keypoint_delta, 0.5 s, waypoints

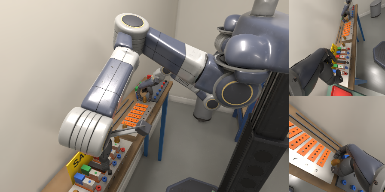R 13 541 848, 1 100 0, -94 1 33, 30, tips 15 24 125, 24 69 125, 6 69 126, -10 40 62, -21 39 57. L -102 404 323, 0 100 0, 24 0 -97, 18, tips 17 -23 106, 17 -70 107, 6 -44 74, -10 -40 66, -21 -39 60. Base. Camera 581, 1 52 85, 100 -2 0

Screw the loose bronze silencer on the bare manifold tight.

R500500500485500548512499453t499500500i499500500m500500500r500500504l500500502 L500500500501500496498500504t500501501i500500500m500500500r500500499l500500500 B500500500
